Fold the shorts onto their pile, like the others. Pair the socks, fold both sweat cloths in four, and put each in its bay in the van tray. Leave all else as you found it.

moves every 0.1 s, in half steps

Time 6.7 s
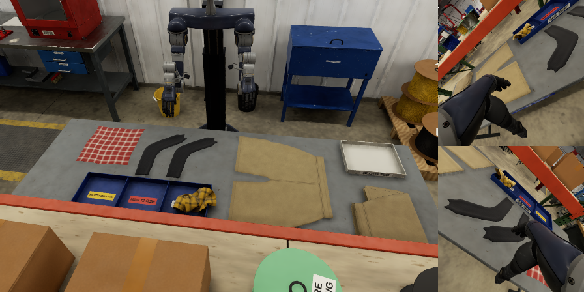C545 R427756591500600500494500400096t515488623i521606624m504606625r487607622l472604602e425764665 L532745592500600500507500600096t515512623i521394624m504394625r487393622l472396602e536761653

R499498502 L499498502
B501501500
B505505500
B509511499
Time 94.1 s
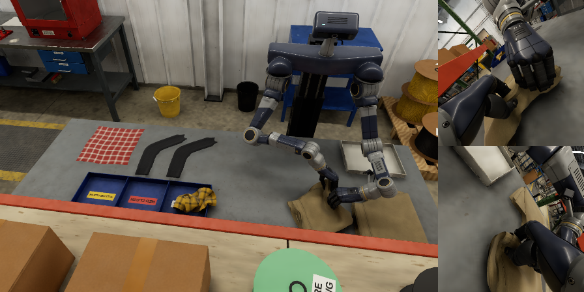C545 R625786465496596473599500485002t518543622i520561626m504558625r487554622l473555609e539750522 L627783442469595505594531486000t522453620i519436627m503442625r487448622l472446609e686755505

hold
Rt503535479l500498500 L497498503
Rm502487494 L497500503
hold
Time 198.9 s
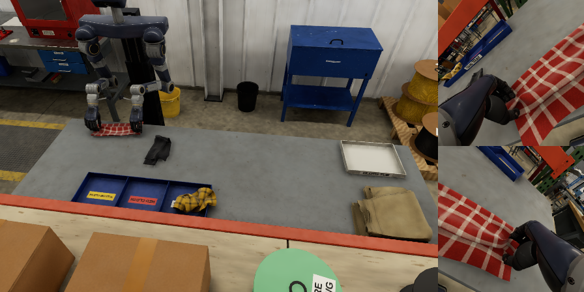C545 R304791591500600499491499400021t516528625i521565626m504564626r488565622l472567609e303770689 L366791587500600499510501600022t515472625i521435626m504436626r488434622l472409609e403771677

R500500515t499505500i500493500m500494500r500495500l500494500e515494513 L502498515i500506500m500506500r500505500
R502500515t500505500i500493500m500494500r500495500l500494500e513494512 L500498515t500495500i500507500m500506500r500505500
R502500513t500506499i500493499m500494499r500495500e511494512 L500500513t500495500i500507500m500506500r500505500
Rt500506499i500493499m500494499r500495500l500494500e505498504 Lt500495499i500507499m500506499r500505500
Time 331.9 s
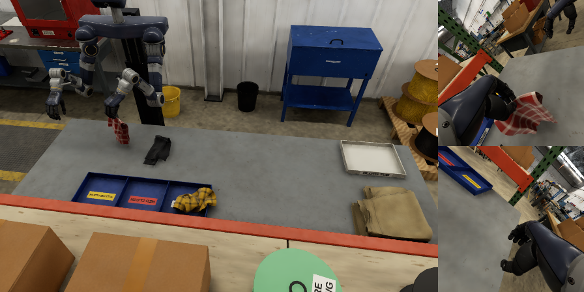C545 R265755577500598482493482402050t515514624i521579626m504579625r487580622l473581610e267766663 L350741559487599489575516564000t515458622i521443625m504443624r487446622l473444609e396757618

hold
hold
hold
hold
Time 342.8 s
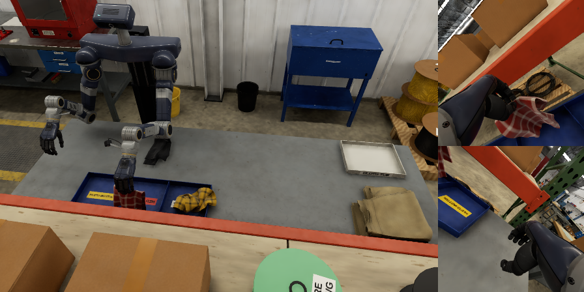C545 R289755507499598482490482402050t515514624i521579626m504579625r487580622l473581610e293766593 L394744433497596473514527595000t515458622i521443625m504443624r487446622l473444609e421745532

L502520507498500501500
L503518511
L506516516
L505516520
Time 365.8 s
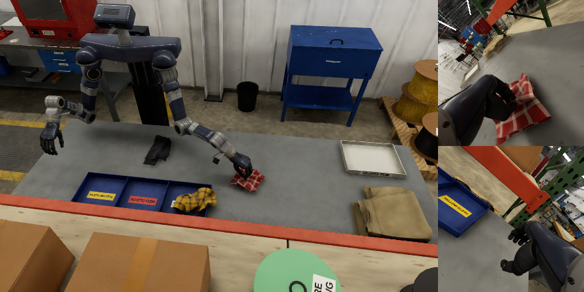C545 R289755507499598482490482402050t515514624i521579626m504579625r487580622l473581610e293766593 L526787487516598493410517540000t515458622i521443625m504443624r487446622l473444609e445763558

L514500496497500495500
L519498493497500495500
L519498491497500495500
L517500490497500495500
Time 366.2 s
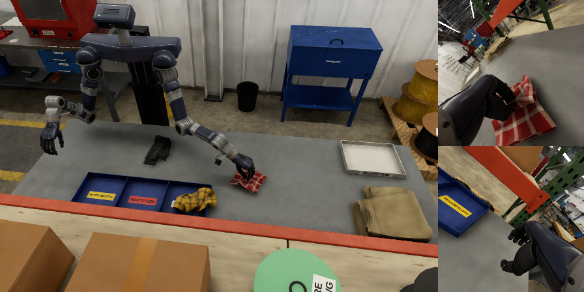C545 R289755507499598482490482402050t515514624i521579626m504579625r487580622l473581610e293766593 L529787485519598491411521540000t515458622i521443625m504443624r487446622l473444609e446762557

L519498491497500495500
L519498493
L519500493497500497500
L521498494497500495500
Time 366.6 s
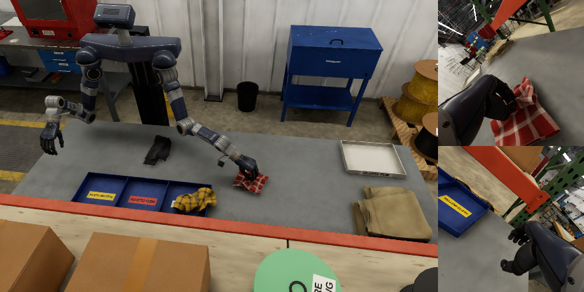C545 R289755507499598482490482402050t515514624i521579626m504579625r487580622l473581610e293766593 L534787482522597490411524539000t515458622i521443625m504443624r487446622l473444609e448760556

L521496492
L519498491499500498500
L519500493497500497500
L521500494
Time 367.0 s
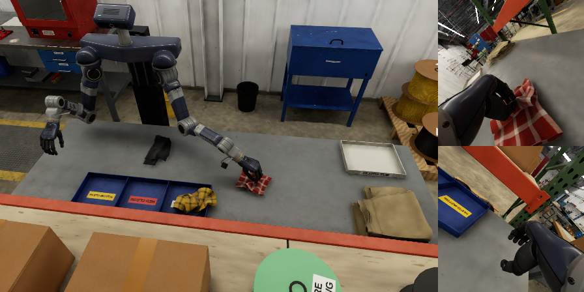C545 R289755507499598482490482402050t515514624i521579626m504579625r487580622l473581610e293766593 L539787480524596488412527539000t515458622i521443625m504443624r487446622l473444609e451758554

L521500494499500498500
L519500493499500496500
L519502493
L521500492499500498500
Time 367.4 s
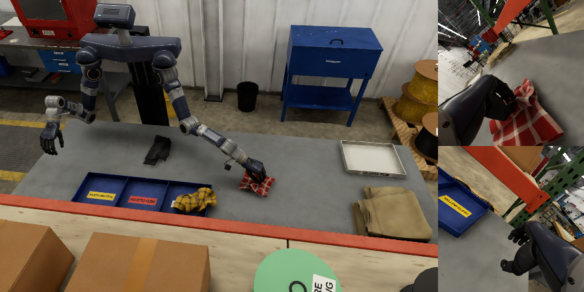C545 R289755507499598482490482402050t515514624i521579626m504579625r487580622l473581610e293766593 L544788478526596488413529539000t515458622i521443625m504443624r487446622l473444609e454755551

L521502494499500498500
L519502493499500498500
L519502493
L516500494
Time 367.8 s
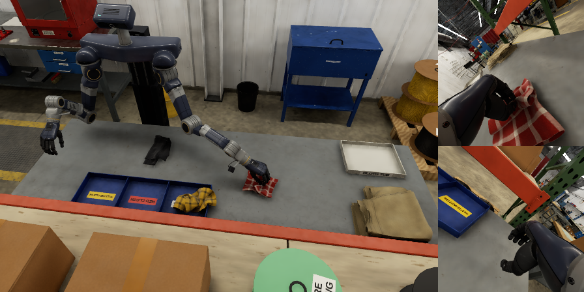C545 R289755507499598482490482402050t515514624i521579626m504579625r487580622l473581610e293766593 L549789476527595488413530539000t515458622i521443625m504443624r487446622l473444609e457752549

L511500497499500498500
L509500498
hold
L501498502
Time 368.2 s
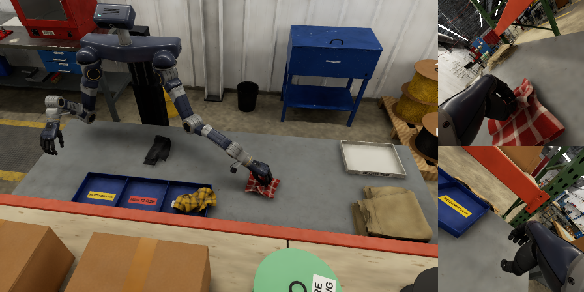C545 R289755507499598482490482402050t515514624i521579626m504579625r487580622l473581610e293766593 L551789475528595487413531539000t515458622i521443625m504443624r487446622l473444609e459750549

hold
hold
L498496501501500502500t503486495m501504499
L498492501503500505500t502492497i500506498m501502499r500498500l500498500
L499484502t501508501i500494500m500492500r500488500l500492500
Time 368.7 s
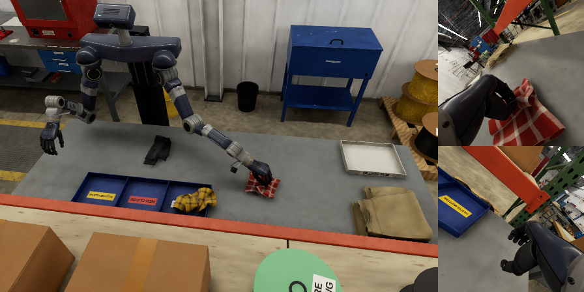C545 R289755507499598482490482402050t515514624i521579626m504579625r487580622l473581610e293766593 L551788475526596488413529539000t515458622i521443625m504443625r487446622l473444609e459750548

L499474502501500502500t500510502i500496501m500495501r500492500l500494500
L499466502t500520502i500486501m500487501r500488499l500490500
L499462502499500502500t500510502i500495501m500496501r500496500
L498464501501504502500t500513501i500489500m500490500r500489500l500490500
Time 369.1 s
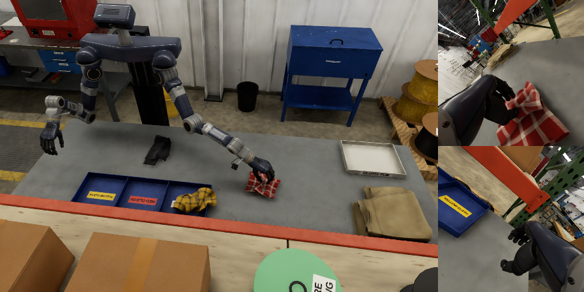C545 R290755507499598482490482402050t515514624i521579626m504579625r487580622l473581610e293766593 L551782475525596489412527539026t515474624i521432626m504432625r487433622l473433609e460748547

L498466501501510502500t500503500i500498500m500498500r500497500l500495500
L498470506499516502500t500504500i500496500m500496500r500495500l500494500
L498470508500520500500t500499500i500501500m500501500r500501500l500498500
L496474507500522500500
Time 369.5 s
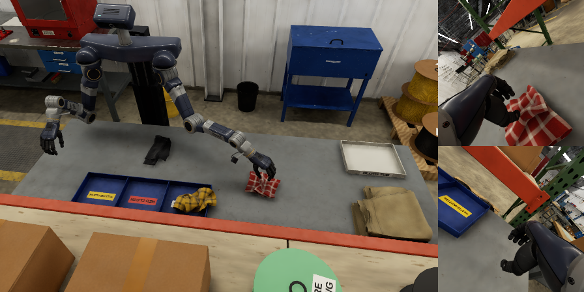C545 R290755507499598482490482402050t515514624i521579626m504579625r487580622l473581610e293766593 L550776475522597487417526549034t515478625i521429626m504428625r487428622l473426609e461748548

L496476505500522500500t500498500m500501500r500502500l500502500
L497480503499518502500i500501500m500502500
L498484501499512502500i500501500m500501500
L498492501500506500500
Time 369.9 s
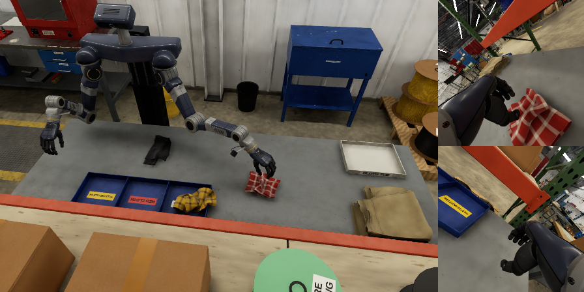C545 R290755507499598482490482402050t515514624i521579626m504579625r487580622l473581610e293766593 L550772475520597484424525560031t515476625i521430626m504430625r487430622l473428609e463748549

hold
hold
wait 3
L497498503 B500501500
L494498505 B500502500
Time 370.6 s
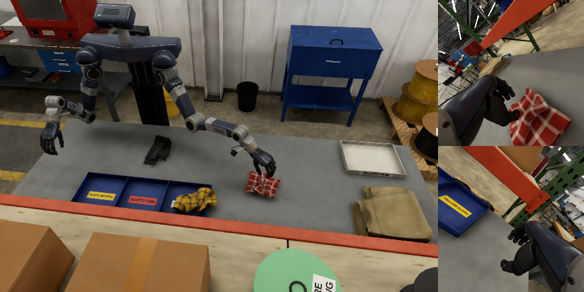C545 R290755507499598482490482402050t515514624i521579626m504579625r487580622l473581610e293766593 L550771476520597484425526561031t515476625i521431626m504430625r487430622l473428609e463748549

L493498502 B500503500
L493498502 B500503500
L493498504 B500504500
L491498504 B500504500
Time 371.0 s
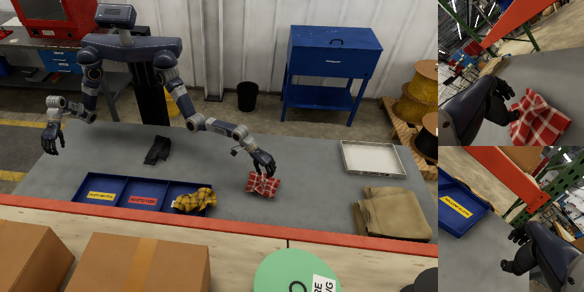C545 R291755507499598482490482402050t515514624i521579626m504579625r487580622l473581610e294766593 L550771476520597484425526561031t515476625i521431626m504430625r487430622l473428609e463749549

L489498503 B500505500
L487498502 B500505500
L487498502 B500506500
L486498504 B500507500
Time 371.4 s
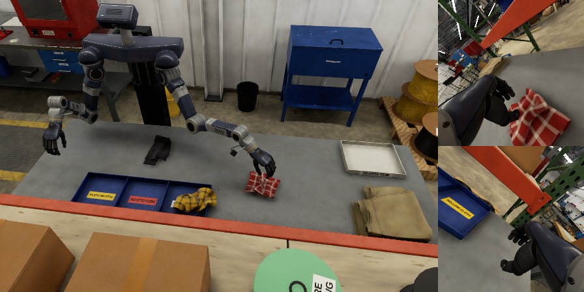C545 R293755507499598482490482402050t515514624i521579626m504579625r487580622l473581610e297766593 L549771475520597484425526561031t515476625i521431626m504430625r487430622l473428609e464751549

L486498504 B500507500
L486500504 B500507500
L484498506 B500508500
L480498505 B500509500
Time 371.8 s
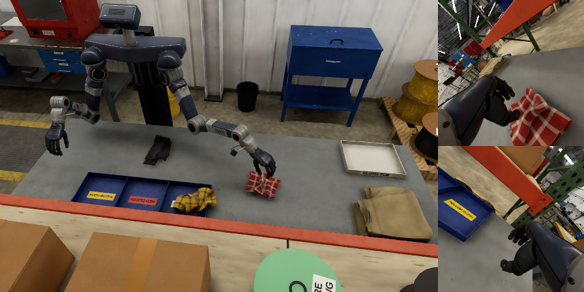C545 R297755506499598482490482402050t515514624i521579626m504579625r487580622l473581610e300766592 L550771476520597484425526561031t515476625i521431626m504430625r487430622l473428609e465753550

L480498503 B500509500
L482498503 B500510500
L479498506 B500510500
L477498506 B500511500
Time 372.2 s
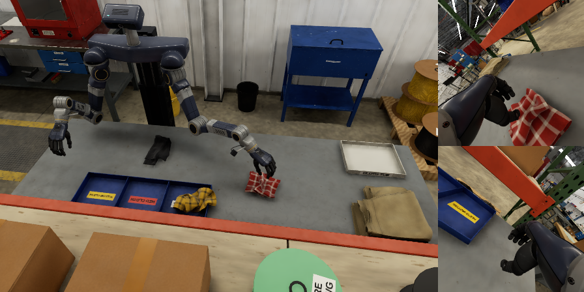C545 R301755506499598482490482402050t515514624i521579626m504579625r487580622l473581610e304766591 L550771476520597484425526561031t515476625i521431626m504430625r487430622l473428609e467755550

L477498506 B500511500
L476500503 B500511500
L476498503 B500512500
L476498505 B500513500
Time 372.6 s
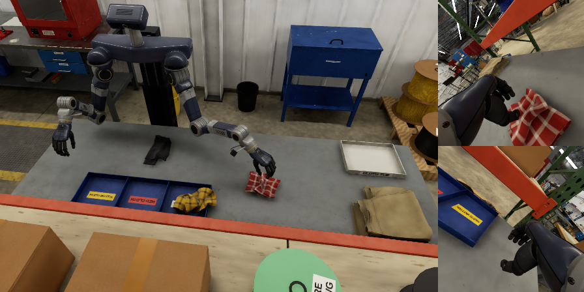C545 R306755505499598482490482402050t515514624i521579626m504579625r487580622l473581610e309766591 L549771475520597484425526561031t515476625i521431626m504430625r487430622l473428609e469757551

L475498507 B500513500
L473498507 B500513500
L472498504 B500514500
L472498504 B500514500
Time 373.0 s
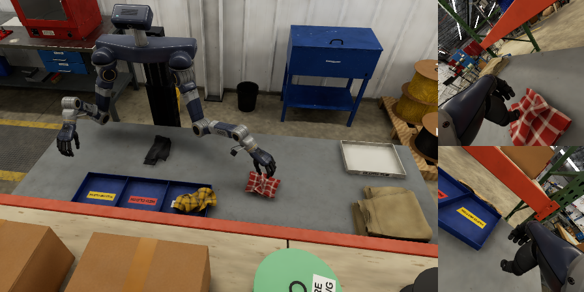C545 R311755504499598482490482402050t515514624i521579626m504579625r487580622l473581610e315766590 L550771476520597484425526561031t515476625i521431626m504430625r487430622l473428609e471760552

L471500506 B500514500
L471498506 B501514501
L471498506 B501515500
L469498506 B500515500
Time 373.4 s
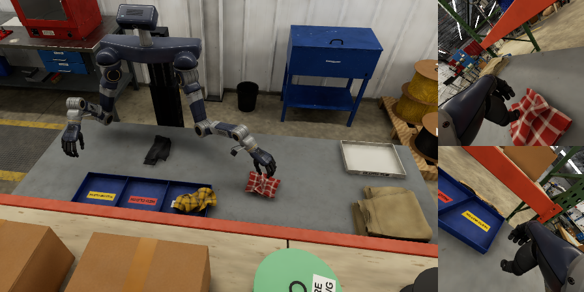C545 R318755503499598482490482402050t515514624i521579626m504579625r487580622l473581610e322766589 L550771476520597484425526560031t515476625i521431626m504430625r487430622l473428609e474762553

L469500506 B500516500
L471498508 B500516500
L469498508 B500516500
L467500505 B500516500
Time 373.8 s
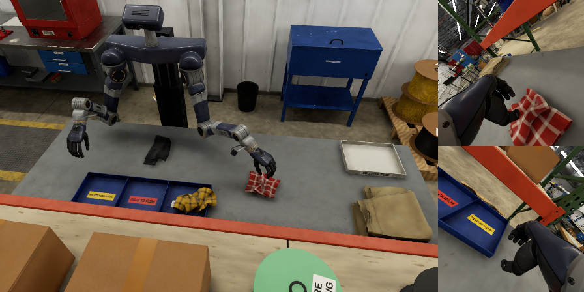C545 R325755502499598482490482402050t515514624i521579626m504579625r487580622l473581610e329766588 L550771476520597484425526561031t515476625i521431626m504430625r487430622l473428609e478764555

L467500505 B500516500
L467498507 B500517500
L469498508 B500517500
L467500505 B500517500
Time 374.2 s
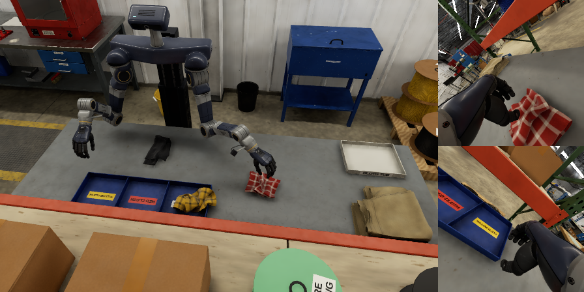C545 R333755501499598482490482402050t515514624i521579626m504579625r487580622l473581610e336766587 L550771476520597484425526561031t515476625i521431626m504430625r487430622l473428609e482766557

L467500507 B500517500
L467498507 B500517500
L467498507 B500517500
L467498507 B500517500
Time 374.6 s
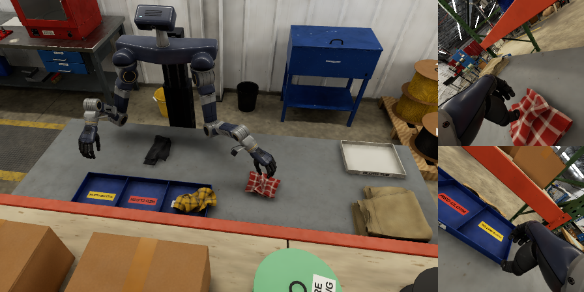C545 R339755500499598482490482402050t515514624i521579626m504579625r487580622l473581610e344766586 L550771476520597484425526561031t515476625i521431626m504430625r487430622l473428609e486768559

L465498506 B500517500
L467500507 B500517501
L467500507 B500517501
L467500507 B500517500
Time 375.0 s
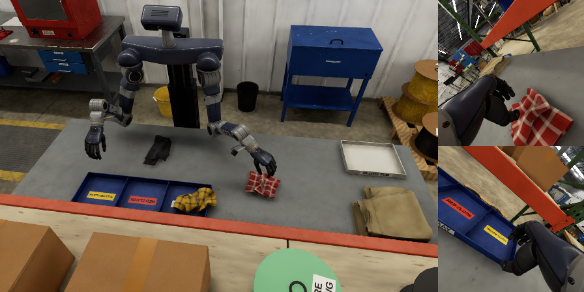C545 R348755499499598482490482402050t515514624i521579626m504579625r487580622l473581610e351766585 L550771476520597484425526560031t515476625i521431626m504430625r487430622l473428609e491769561

L467498505 B500517500
L467498505 B501517500
L467500507 B501517500
L467500505 B500517500
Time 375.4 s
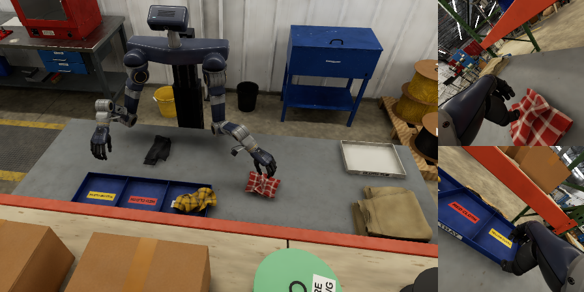C545 R356755498499598482490482402050t515514624i521579626m504579625r487580622l473581610e359766583 L550771476520597484425526560031t515476625i521431626m504430625r487430622l473428609e497770562

L467498507 B500517500
L469498508 B500517500
L469498506 B500516500
L469500506 B500516500
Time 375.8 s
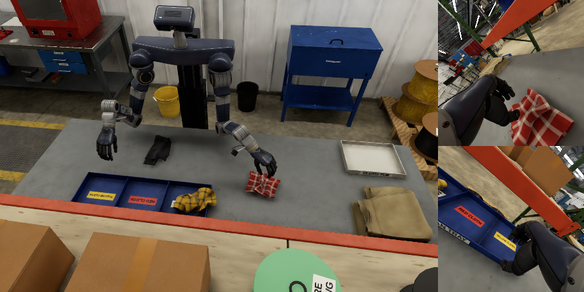C545 R363755497499598482490482402050t515514624i521579626m504579625r487580622l473581610e366766582 L551771476520597484425526560031t515476625i521431626m504430625r487430622l473428609e502771564

L469500508 B500516500
L469498506 B500516500
L471498506 B500515500
L471500506 B500515500
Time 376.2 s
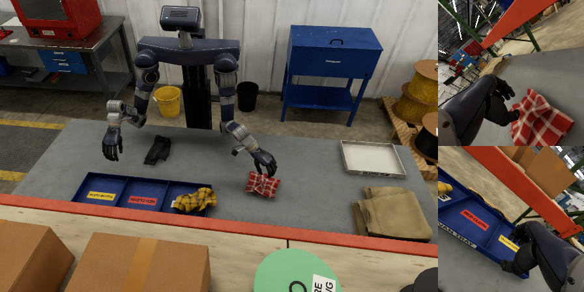C545 R370755496499598482490482402050t515514624i521579626m504579625r487580622l473581610e373766581 L551771476520597484425526560031t515476625i521431626m504430625r487430622l473428609e508771565

L471500506 B500515500
L471498506 B500514500
L474498505 B500514500
L474500505 B500514500
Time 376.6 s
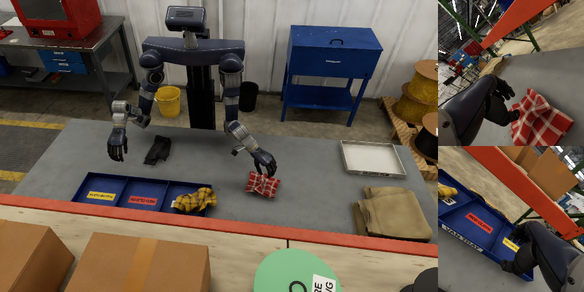C545 R376755495499598482490482402050t515514624i521579626m504579625r487580622l473581610e380766581 L551771476520597484425526560031t515476625i521431626m504430625r487430622l473428609e514772566

L474500505 B500513500
L476500505 B500513500
L476498505 B500513500
L477498506 B500512500
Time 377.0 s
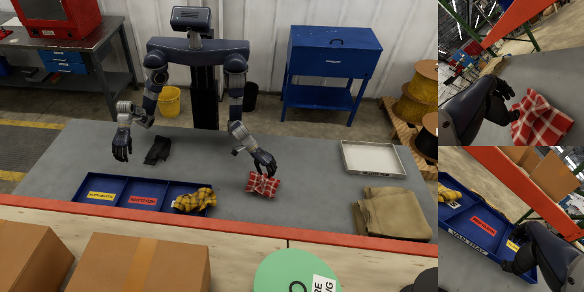C545 R382755494499598482490482402050t515514624i521579626m504579625r487580622l473581610e386766580 L551771476520597484425526560031t515476625i521431626m504430625r487430622l473428609e519772566

L480500505 B500511500
L478500504 B500511500
L478498504 B500511500
L480498505 B500511500
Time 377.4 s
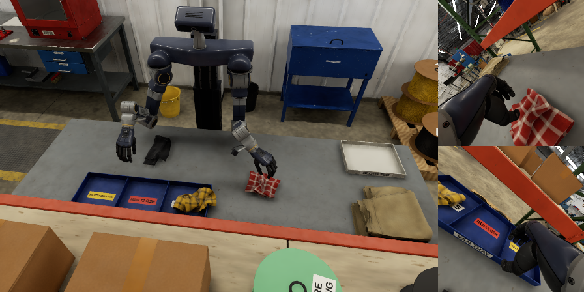C545 R387755493499598482490482402050t515514624i521579626m504579625r487580622l473581610e390766579 L551771476520597484425526560031t515476625i521431626m504430625r487430622l473428609e524772566

L482500505 B500510500
L484500506 B500509500
L482498503 B500509500
L482498503 B500508500
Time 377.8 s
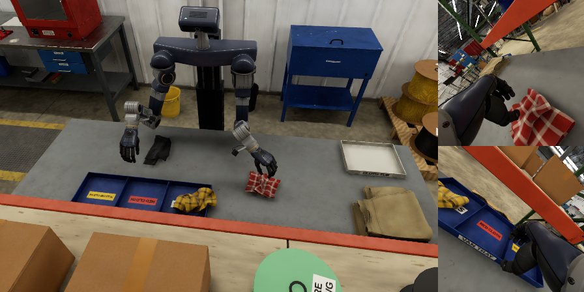C545 R391755493499598482490482402050t515514624i521579626m504579625r487580622l473581610e395766579 L551771476520597484425526560031t515476625i521431626m504430625r487430622l473428609e528772566

L486500504 B500508500
L488500505 B500507500
L489498503 B500507500
L489498503 B500506500
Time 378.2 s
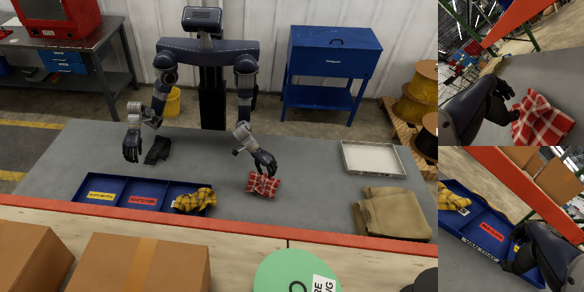C545 R394755492499598482490482402050t515514624i521579626m504579625r487580622l473581610e398766578 L551771476520597484425526560031t515476625i521431626m504430625r487430622l473428609e531772565

L489500503 B501505500
L491500504 B501505500
L491500504 B500505500
L493498502 B499504500
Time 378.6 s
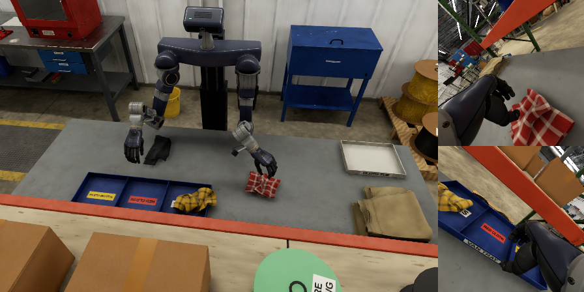C545 R397755492499598482490482402050t515514624i521579626m504579625r487580622l473581610e400766578 L551771475520597484425526561031t515476625i521431626m504430625r487430622l473428609e533772565

L497498503 B500503500
L497498503 B500502500
L495500503 B500502500
hold
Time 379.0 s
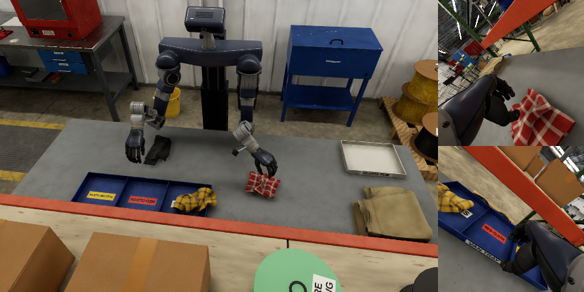C545 R398755492499598482490482402050t515514624i521579626m504579625r487580622l473581610e401766578 L551771476520597484425526560031t515476625i521431626m504430625r487430622l473428609e534772565

L499498502
hold
hold
R518500501500496500500t500501500i500499500m500499500r500499500l500499500 L504498501500508500500l500499500
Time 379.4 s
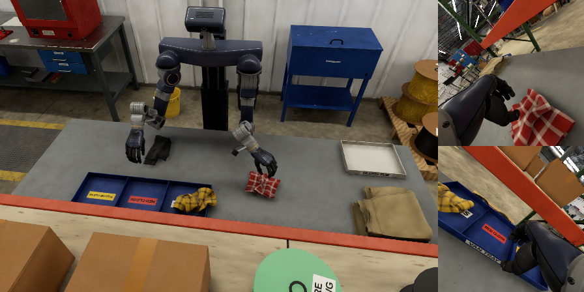C545 R398755492499598482490482402050t515514624i521579626m504579625r487580622l473581610e401766578 L551771476520597484425526560031t515476625i521431626m504430625r487430622l473428609e534772565

R539500501500490500500t500503500i500497500m500497500r500497500l500498500 L509496498501516502500t500501500i500498500m500498500r500498500l500498500
R558498502500486500500t501506500m500499500 L515494498501522502500
R570498502502482501500t500503500i500497500m500497500r500497500l500498500 L517492499501528502500t500503500i500498500m500498500r500498500l500498500
R576500503502480501500t500503500i500498500m500499500r500498500l500497500 L518492497503532503500t500502500
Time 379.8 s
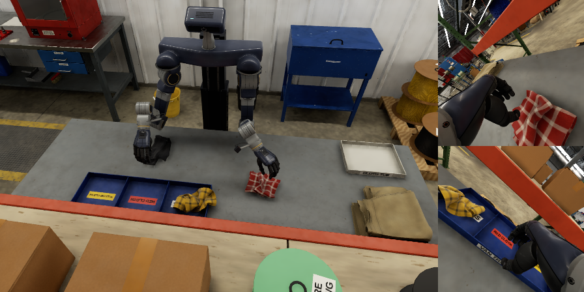C545 R410755492501599483501483401043t515519624i521576626m504577625r487577622l473579609e403767576 L553770475516597482435524573034t515477625i521429626m504429625r487428622l472426609e534772567

R574500503500480500500t500508499i500495499m500497499r500497500l500496500 L516492496503532503500t500502500i500498500m500498500r500498500l500498500
R574502503502480501500t500501500i500499500m500499500 L513492498501530502500
R574502503502480501500t500505500i500496500m500498500r500497500l500497500 L513494498501530502500t500502500i500498500m500498500r500498500l500498500
R576502503502480501500t500499500i500498500m500498500e497494482 L513496498503530503500
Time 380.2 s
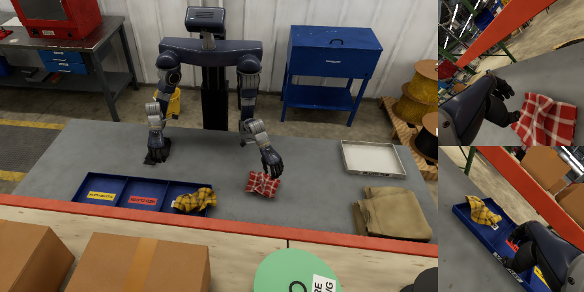C545 R427755492503599485516484403037t515522624i521573625m504575625r487574622l473575609e405767573 L556769474509598482454520587038t515479625i521427626m504427625r487426622l472424610e535772567

R576500503502480501500t500502500i500499500m500499500r500497500l500497500e494492479 L513496498504530501500
R572500502502480501500t500507499i500496500m500498500e497492474 L514496496502528501500
R573502500502480501500t500502500i500497500m500496500r500497500l500497500e498492470 L514498496502528501500
R573502500502478501500m500496500 L511498497502530501500
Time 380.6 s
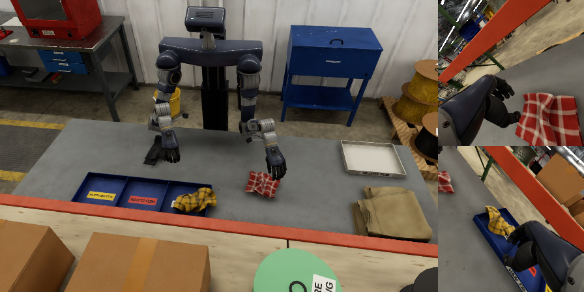C545 R443756492504599487531486406028t515527624i521569625m504572625r487571622l473572609e404765568 L559768473504598483475518595039t515480625i521426626m504426625r487425622l472423610e536772564

R575502501502478501500t500499501i500498500m500496500r500497500l500497500 L509498498502530501500
R577502500501478498500t500499500i500499500m500501500 L509500498504530499500
R577504500502478501500t500505499i500497499m500499500r500497500l500497500 L509500496504532499500
R575504501502478501500t500501500i499500500m500501500 L511504499504532499500
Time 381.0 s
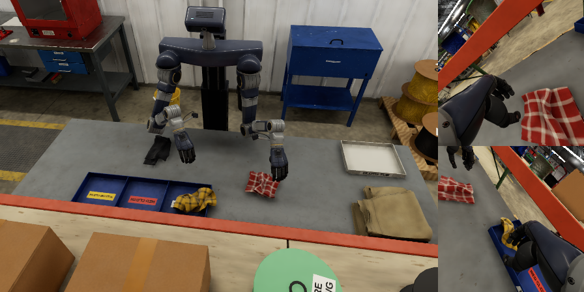C545 R461757492505599489547488412027t515527624i521567625m504570625r487568622l473569609e405762559 L561768472501599485499515599039t515480625i521426626m504426625r487425622l472423610e539771559

R575506501502476501500t500505499i500498500m500498500r500496500l500497500 L511506499504532499500
R575506499502476501500t500500501m500497501 L509504498504532499500
R575508499502476501500t500502500i500496500m500496500r500497500l500497500 L507504498504532499500
R576510497502476501500t500502501i500496500m500495500e517478455 L507506496504530499500
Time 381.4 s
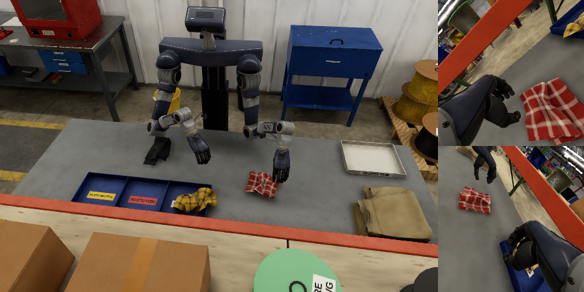C545 R478758491506600492562491422022t515529624i521565625m504567626r487564622l473566610e408758550 L563770471498599489524512596039t515480625i521426626m504426625r487425622l472423610e543769553

R577512500501478502500t500503500i500496500m500494499r500498500l500497500e519476456 L507508496504528499500
R575512499501478502500t500501500i501500500m500499500 L505508497504528499500
R573512498504478501500t500505499i500497500m500499500r500498500 L505508497504526499500
R571512500504480501500t500502500i500499500m500498500 L502510499504524499500
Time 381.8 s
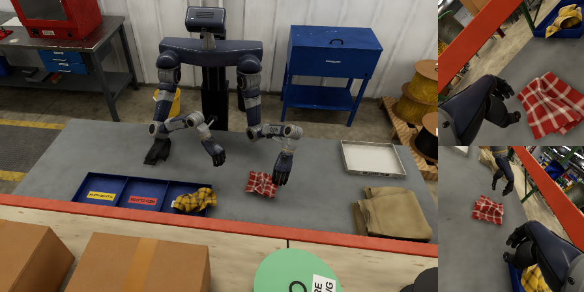C545 R495762490504600496575494434016t515532624i521562625m504563625r487562622l473563609e414753540 L564772470497600493544508589039t515480625i521426626m504426625r487425622l472423610e547766548

R570512497501480502500t500504499i500498500m500499500 L502510499505522497500
R568514495501482502500t500499500m500498500 L501510498503520497500
R568516495503482503500t500503499i500498499 L499512498502518499500
R568524495503482503500t500498501i500500501 L501514498504516499500
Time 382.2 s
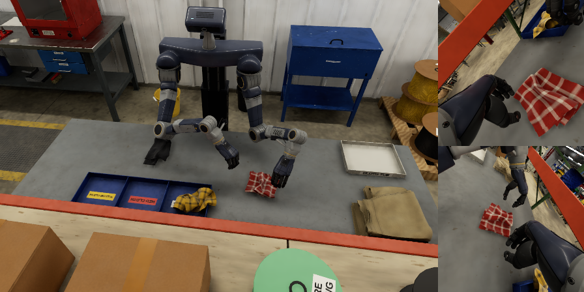C545 R509765489502600499583498444011t515534624i521560625m504561625r487561622l473563609e424747533 L565775469497600496557505582039t515480625i521426626m504426625r487425622l472423610e550765545

R569530493503482505500t500502500i500499500 L502516501505516497500
R568538489503482505500t501507498i500496499m500498499 L500520500503514497500
R566542488503484505500t500499500i500501499m500499500 L500522500501512496500
R558548488500488506500i500502500 L498524499501510496500
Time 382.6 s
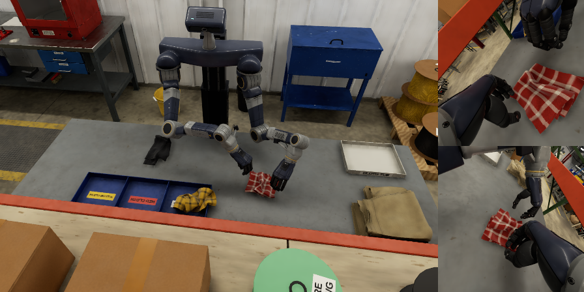C545 R526774487497600502591504458005t516539623i521557624m504560625r487561622l473563609e437742528 L566780469499600499567501574039t515480625i521426626m504426625r487425622l472423610e551764544

R548550485501490504500i500503501m500501501 L498526501502508499500
R535550487501494504500 L498528501
R523546492 L498528501
R512538495499500502500 L498522501
